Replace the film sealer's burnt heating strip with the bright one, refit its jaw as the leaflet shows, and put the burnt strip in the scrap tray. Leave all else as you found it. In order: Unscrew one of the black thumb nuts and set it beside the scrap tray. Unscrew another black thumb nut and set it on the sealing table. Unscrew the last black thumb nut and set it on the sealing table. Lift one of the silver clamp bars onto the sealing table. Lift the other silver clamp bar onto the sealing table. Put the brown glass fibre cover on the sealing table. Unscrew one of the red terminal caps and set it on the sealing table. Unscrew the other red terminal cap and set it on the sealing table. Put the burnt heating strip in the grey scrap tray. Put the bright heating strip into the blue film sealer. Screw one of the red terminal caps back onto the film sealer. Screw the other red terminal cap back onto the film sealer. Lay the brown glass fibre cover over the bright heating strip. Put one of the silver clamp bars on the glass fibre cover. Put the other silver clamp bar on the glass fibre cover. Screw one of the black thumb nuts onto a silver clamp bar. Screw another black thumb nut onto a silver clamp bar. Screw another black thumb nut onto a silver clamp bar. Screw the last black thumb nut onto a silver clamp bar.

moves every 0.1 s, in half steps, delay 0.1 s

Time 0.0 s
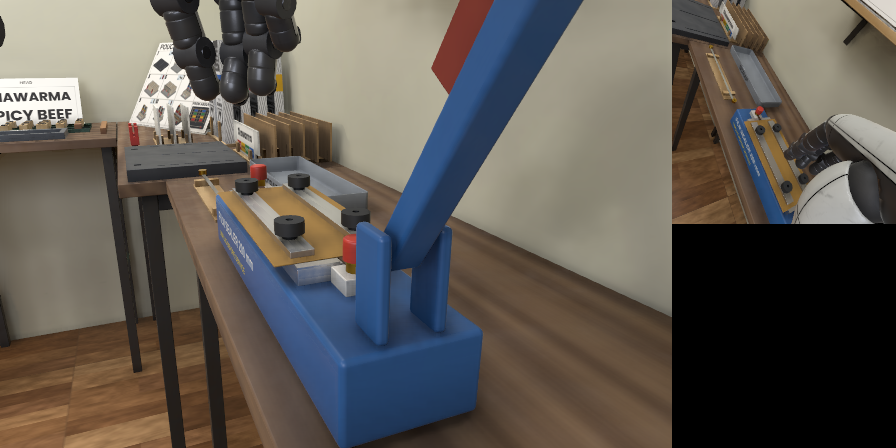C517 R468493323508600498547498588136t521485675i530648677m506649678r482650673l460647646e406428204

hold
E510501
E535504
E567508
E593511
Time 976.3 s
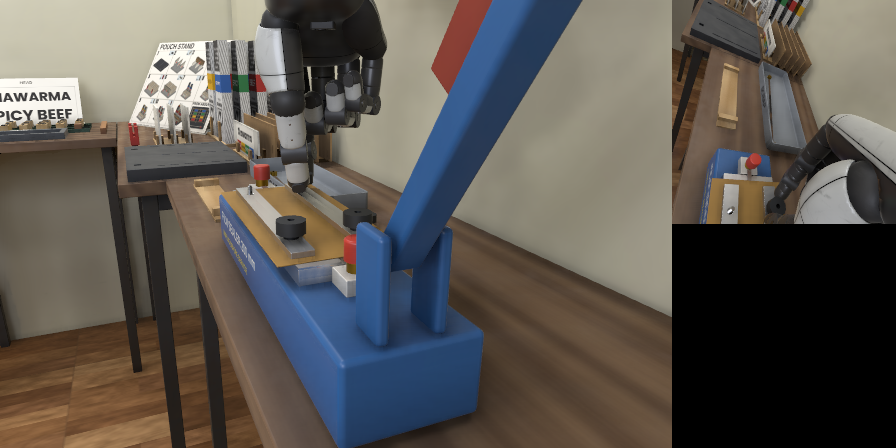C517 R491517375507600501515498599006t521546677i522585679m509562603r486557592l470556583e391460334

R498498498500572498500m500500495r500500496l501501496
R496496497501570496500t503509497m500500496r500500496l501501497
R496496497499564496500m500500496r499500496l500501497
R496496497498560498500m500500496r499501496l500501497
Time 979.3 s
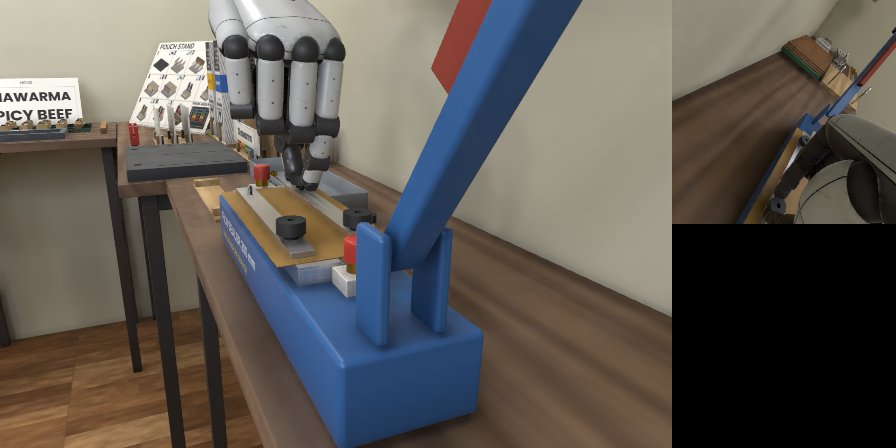C517 R493517378495600495548498413006t522547676i523585679m509564589r485561579l469560572e387460344

hold
Rt501505499i500493498
Rt500501500i500499500
Rt500499500i500501500
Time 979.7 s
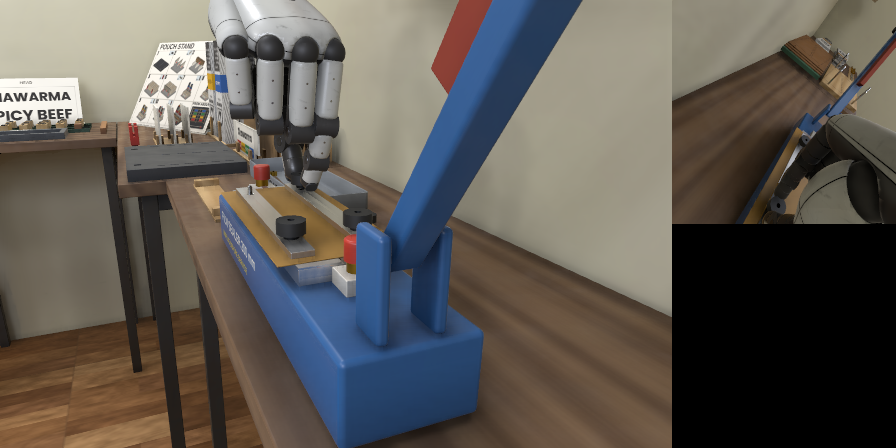C517 R493517378495600495548498413007t522547676i522585679m509564589r485561579l469560572e387460344

Rt500499500i500501500
Rt500498500i500501500
Rt500497500i500502500
Rt500493500i499508499m500498504r500498503l501498503
Rt500495500m500499505r500499505l500498504
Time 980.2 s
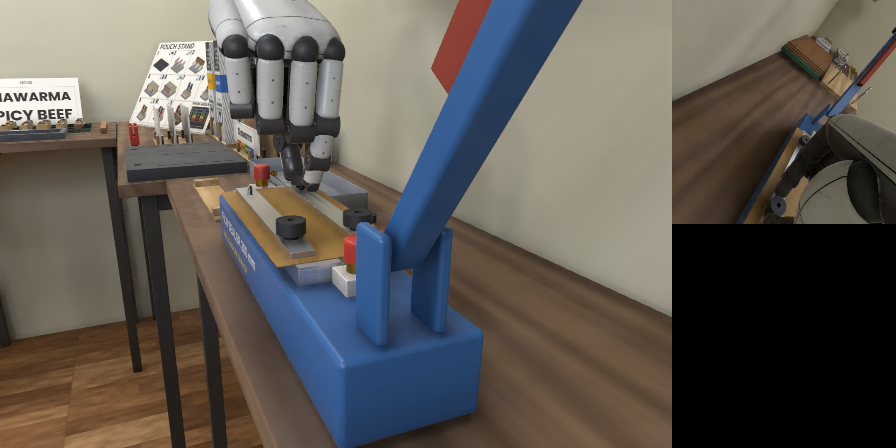C517 R493517378495600495548498413012t522543676i523589679m509564589r485561579l469560572e387460344

Ri499504499m500498510r501496506l501497508
Rm499500507r500498508l500499505
Rm499501506r500500505l500501504
Rm500500503r500500506l501500502
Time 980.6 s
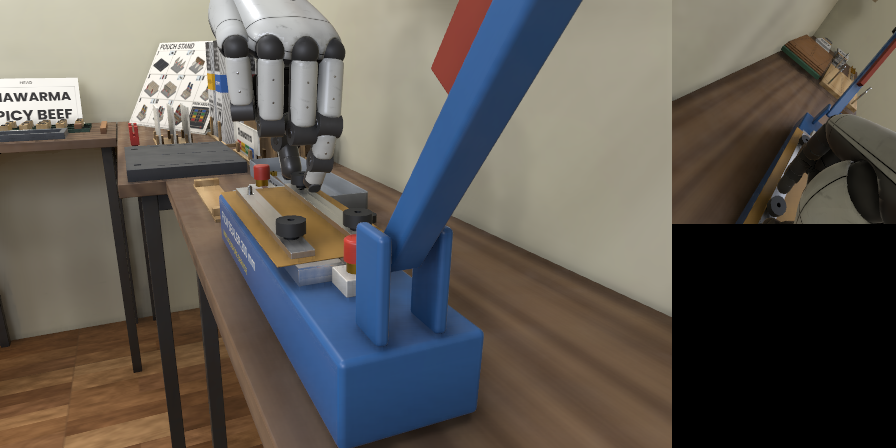C517 R493517378495600495548498413018t522539676i522595678m509562599r486557589l469557580e387460344

R500498500500492500500m500500503r500500503l501500502
R500498500500474500500m500500503r500500503
R500498500500450500500m500500503r500500502l500499502
R499496496502428500500m500500503
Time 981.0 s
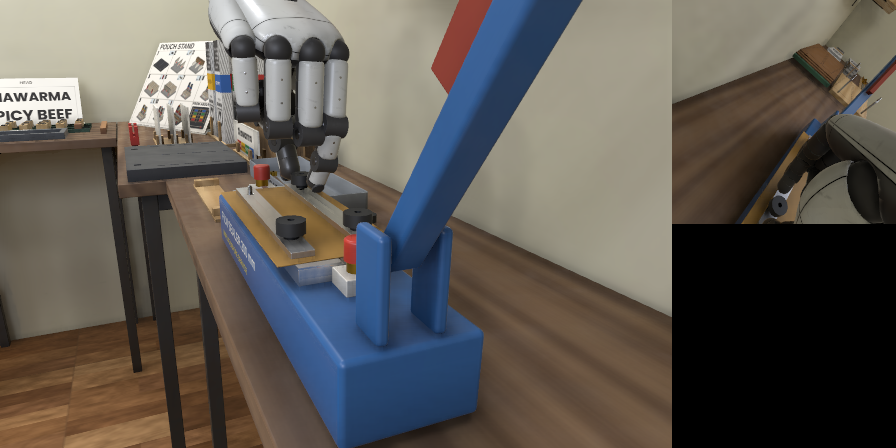C517 R493517379495600494560498420018t522539676i522595678m509562603r486558593l469557583e385459342

R499496496502412500500
R497496495502410498500l501499501
R496496497503414496500
R498496498505426497500
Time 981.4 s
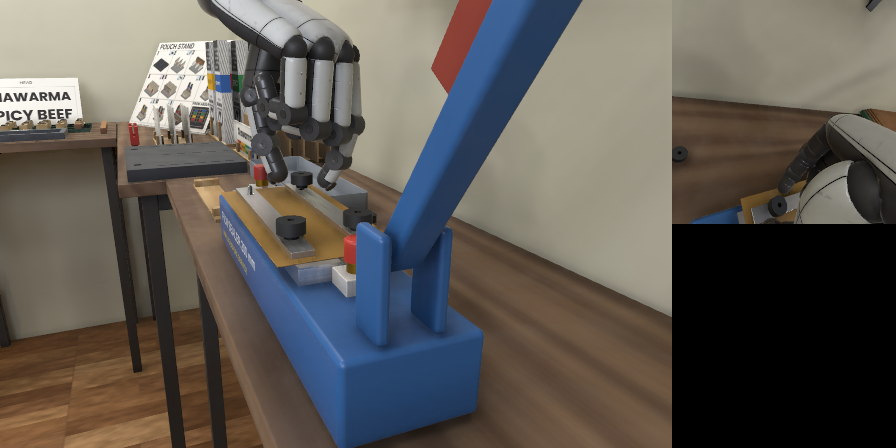C517 R491517379497600491596500471018t522539676i522595678m509562605r486557594l470555584e372458333

R498496498505438497500
R498498498503442496500
R498496498503444496500
R501496496502444498500
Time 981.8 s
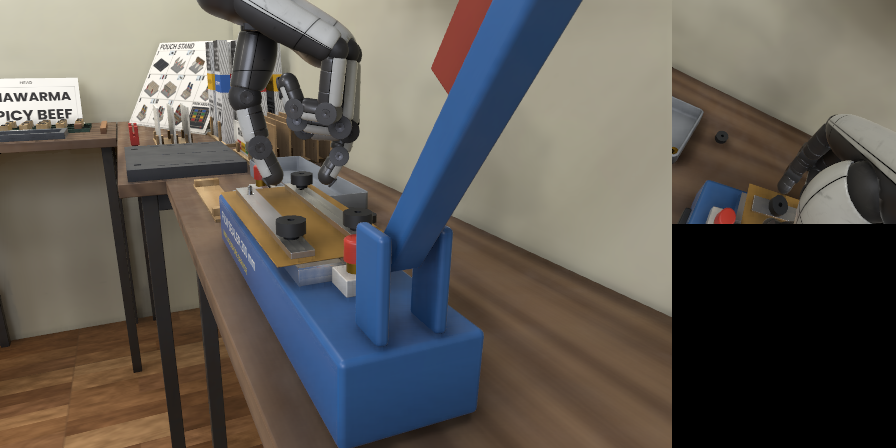C517 R490517378502600492598500519018t522539676i522595678m509562605r486557594l470555585e365458330

R503496496502446498500
R502498498504444499500
R500498498504444499500
R500498498502444500500
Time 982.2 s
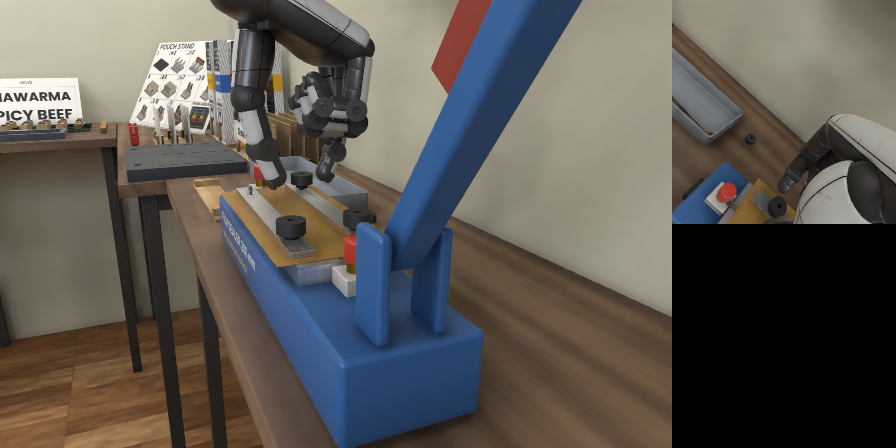C517 R490517377506600494582499558018t522539676i522595678m509562605r486557594l470555585e366458331

R500498498502442500500
R500500498502438502500
R500500498502432502500
R500500500502430502500
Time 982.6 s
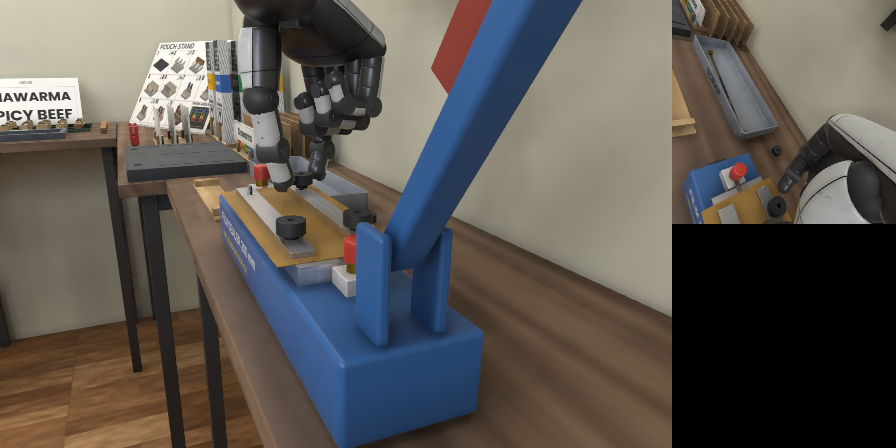C517 R490517376508600497548499587018t522539676i522595678m509562605r486557594l470555585e376458333

R500500500502434502500
R500500498502444502500
R500500498501462504500
hold
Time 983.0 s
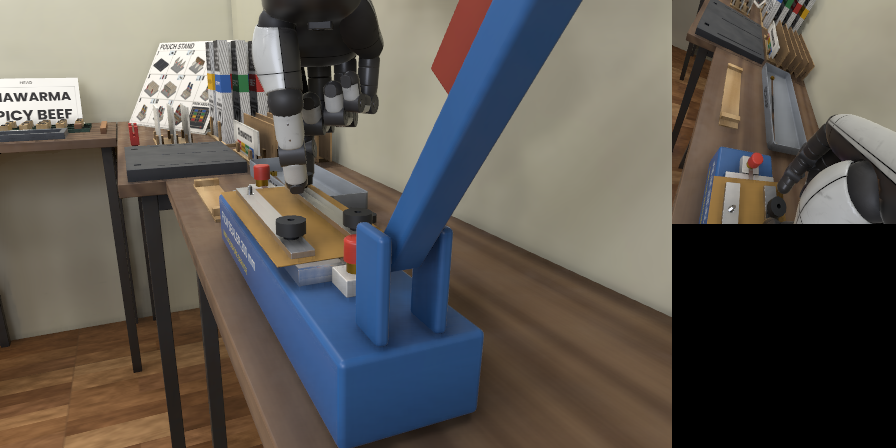C517 R490517375509600502505498600018t522539676i522595678m509562605r486557594l470555585e390460334

R500498500500498502500
hold
hold
Rt500504500i500496500
hold
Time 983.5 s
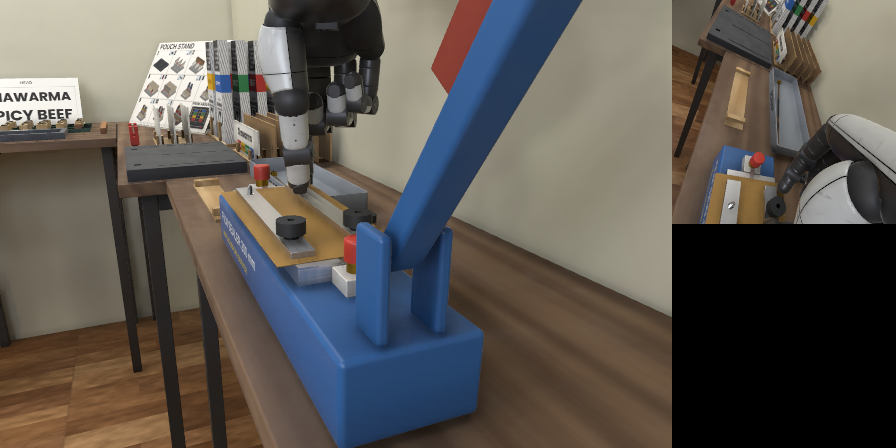C517 R491517375508600502502498600018t522539676i522595678m509562605r486557594l470555585e394460334

Ri500496500
Rt500503500i500496500
Ri500496500
Rt499503500i500496500
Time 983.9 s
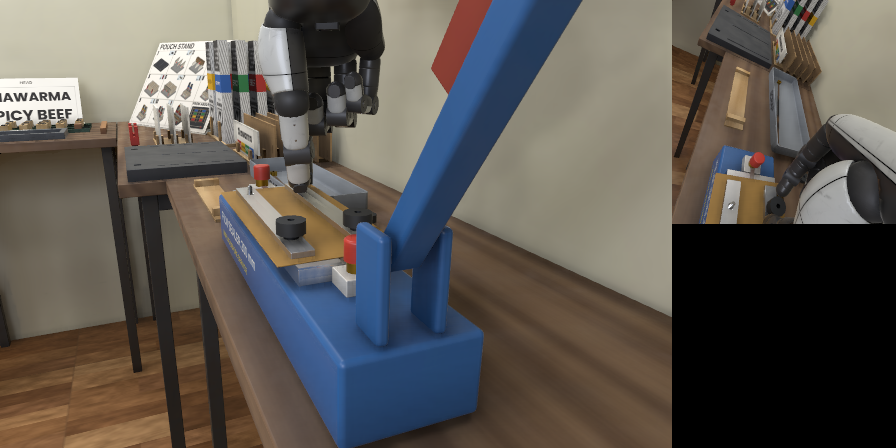C517 R491517375507600502502498600010t522544676i522589678m509562605r486557594l470555585e394460334

Rt499498500i500495500
hold
Rt500501500i500499500
Rt501506499i501496498m500500498r500500498l500501499
Rt501510498i501492497m500499495r500500496l501500496
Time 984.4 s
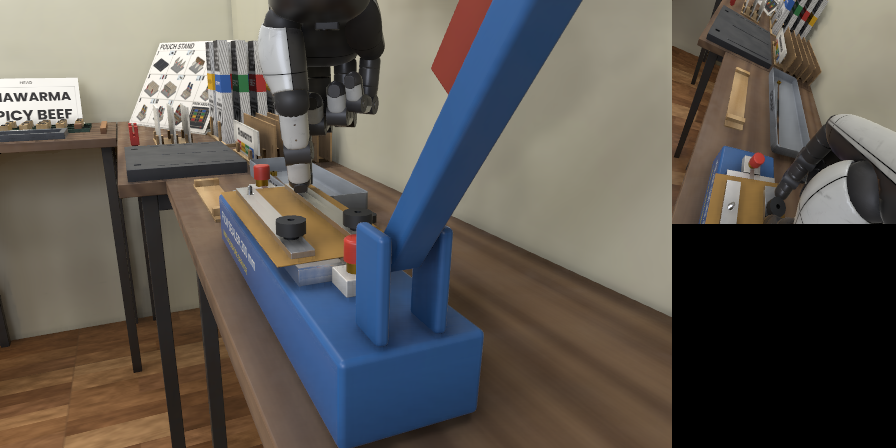C517 R491517375507600502502498600009t521544676i522586678m509562605r486557594l470555585e394460334

Rt500510498i501491497r500500496l501501496
R498498498500514500500m500500495r500500496l501501496
R498498498500536500500m500500495r500500496l501501496
R498498500500554500500t501508498r500500496
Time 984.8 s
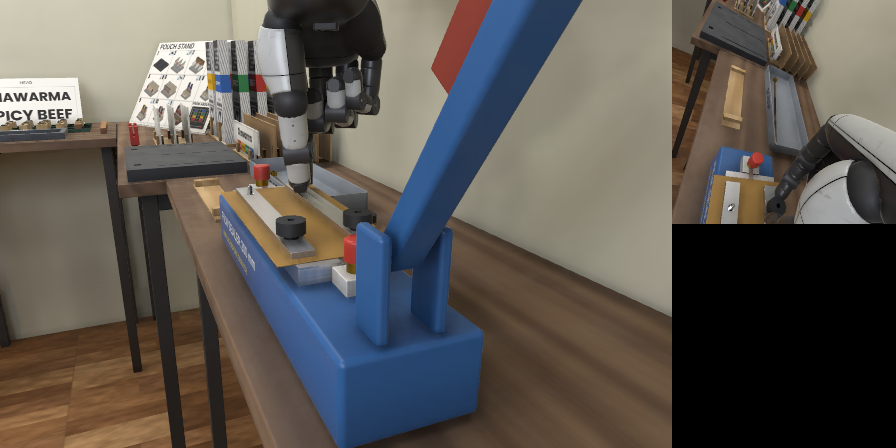C517 R491517375507600501510498599006t521546676i522585678m509562599r486557589l470556580e393460334

R496498499500566498500m500500496r500501496l500501497
R496498497500570498500t503508498m500500496r500501496l500500497
R498498498501566496500m500500496r499501496l500501497
R498498500499562496500m500500496r499501496l500501497
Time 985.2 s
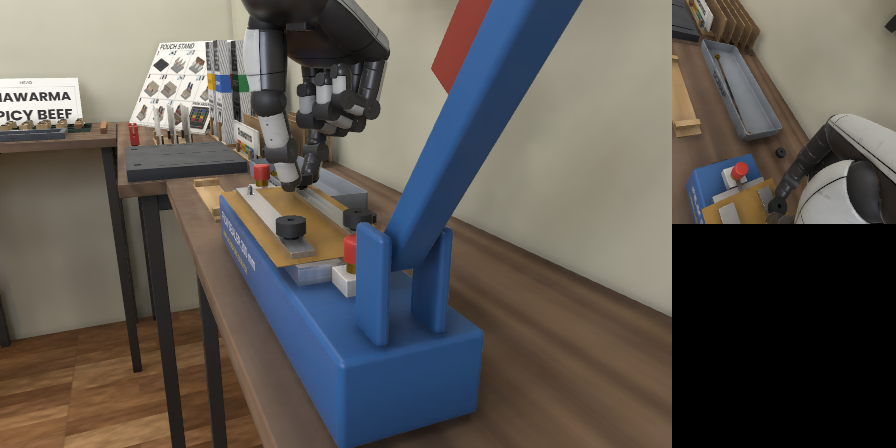C517 R490517376505600498555499584005t520547676i522585678m509562594r486558584l470557575e378458333

R498496500499560496500
R498498500498558498500m500501497r500502498l500501498
R496498499498558498500
R496498499498556498500
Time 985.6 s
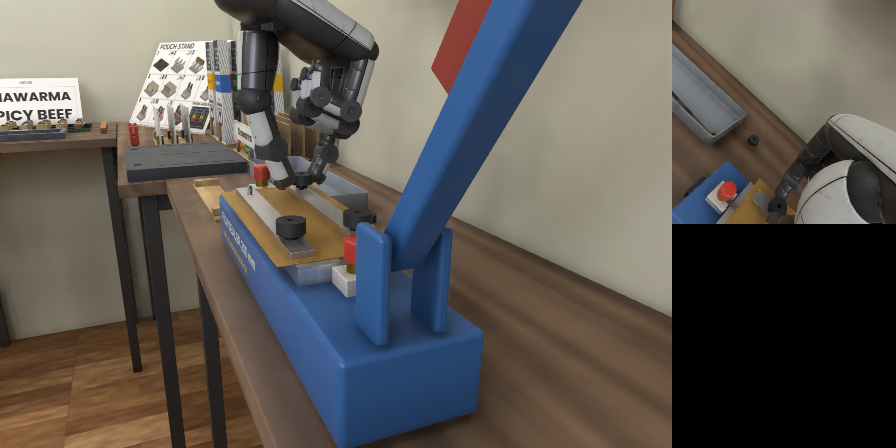C517 R490517377504600495586499551006t520547676i522585678m510563590r486559580l469559572e367458332

R498498500498554498500t503507498i501492498m500501500r499502499
R498498500498554498500
R498498498498556500500
R498500498498556500500
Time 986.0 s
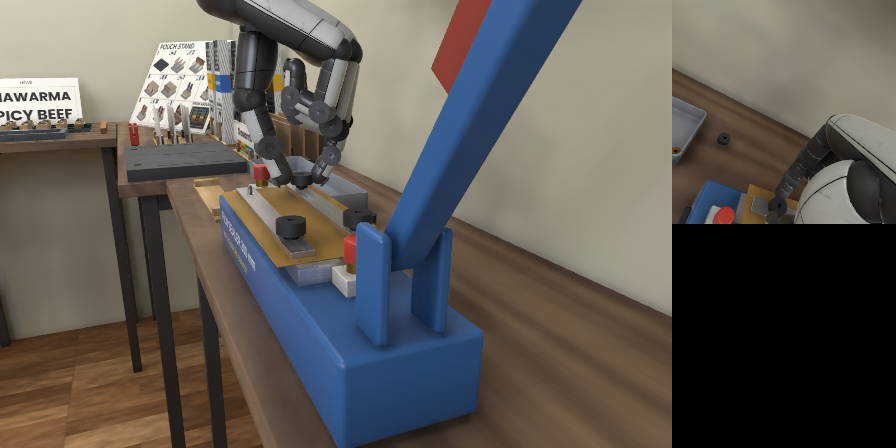C517 R491517378502600494599498513006t521548676i522586678m510564589r485561579l469559572e364458330

R500500500498564500500
R500500500498572500500
R498500500498582502500
R498500500498588502500
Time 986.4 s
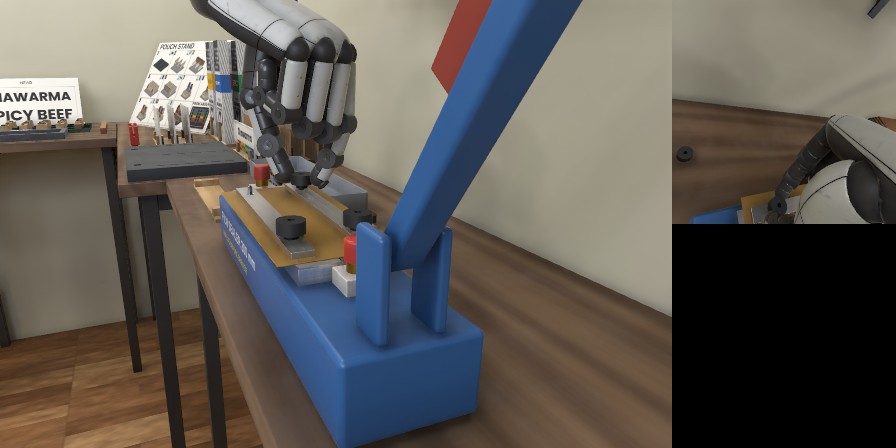C517 R492517378500600494593498463006t522548676i522586678m510564589r485561579l469559572e368458331

R500500500498590502500
R500500500497576504500
R500500502497556504500i502490497
R500500502497530504500
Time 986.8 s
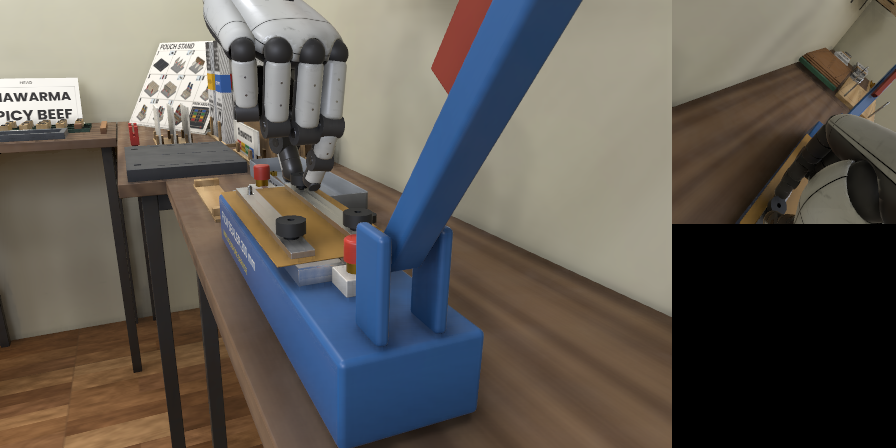C517 R493517378496600496556498417006t522547676i522586678m510564589r485561579l469559572e383459340

hold
R498500500500502502500
hold
hold
Rt501505499i500493498
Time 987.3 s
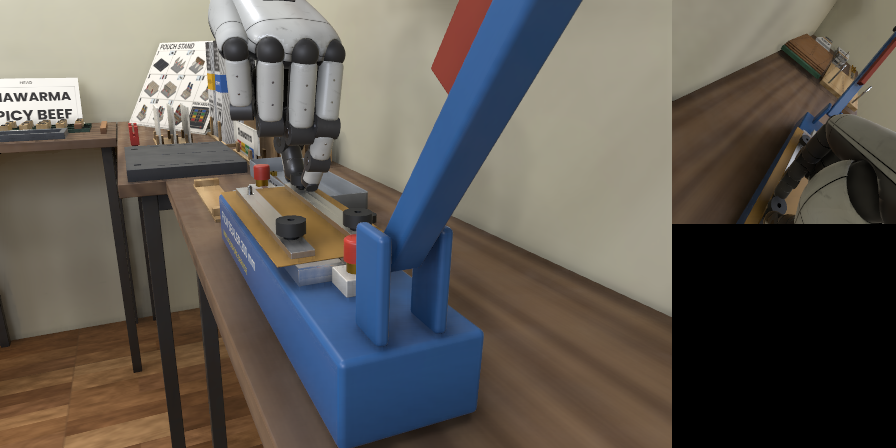C517 R493517378495600495548498412006t521547676i523585678m510564589r485561579l469559572e387460344

Rt500502500i500498500
Rt500499500i500501500
Rt500499500i500501500
Rt500498500i500501500
Rt500497500i500502500
